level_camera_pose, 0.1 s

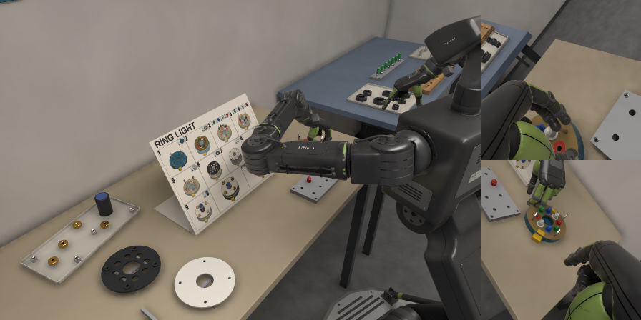R 555 575 1177, -1 100 -1, -98 -1 22, 72, tips 15 -12 123, 15 105 124, 7 44 75, -10 40 66, -21 39 60. L 261 690 1115, 1 100 -1, -90 1 -44, 28, tips 15 -26 124, 24 -68 125, 6 -68 126, -10 -40 66, -21 -39 60. Base. Camera 1614, -1 55 83, 100 2 0
R639644544499600499402499522072t500500500i500500500m500500500r500500500l500500500 L565672529501600499410501456028t500500500i500500500m500500500r500500500l500500500 B500500500

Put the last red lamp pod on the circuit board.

Rt501500500i500500501 L564672524501600499417501444028i500499500l500500499
